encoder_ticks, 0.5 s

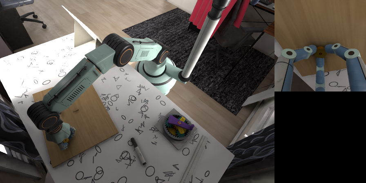R joints 9 40 57 2 69 -118, 636 -99 27, 0 0 -100, -31 95 0, 20, tips 0 -17 146, 17 10 146, -15 9 146. Torso joints 48. Base. Camera 686 252 753, -54 -26 -80, -54 84 9
2153,2508,2695,2074,2831,709,20,0,-17,146,17,10,146,-15,9,146,48,0,0,2048

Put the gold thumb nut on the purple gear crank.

2154,2502,2682,2074,2850,708,5,0,-7,142,5,3,140,-3,1,140,48,0,0,2048
